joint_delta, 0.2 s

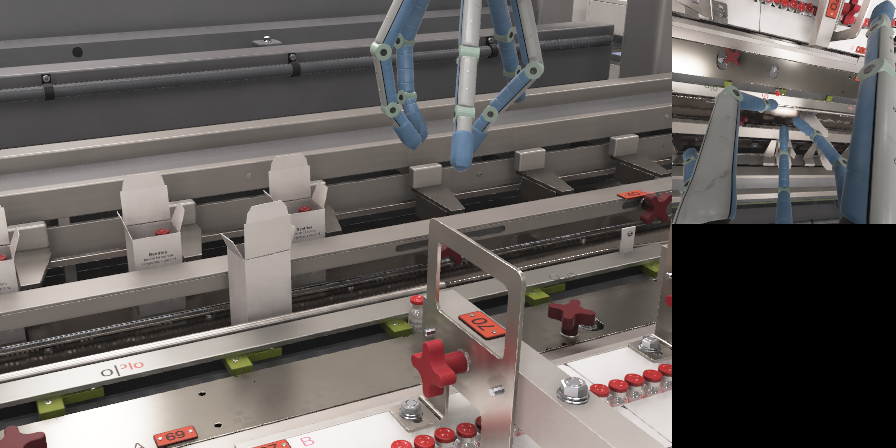R joints 6 19 -5 14 14 21 -51, 603 41 186, 5 13 -99, 69 71 13, 31, tips 0 -25 191, 138 -45 166, 12 16 191, -12 16 191, -138 -45 166. Torso joints 330. Camera 2 407 381, 85 -38 -36, -41 -91 -1

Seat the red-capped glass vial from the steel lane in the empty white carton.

R499502503501504497535494t500507499i499501501m498497499r502497499l501501501
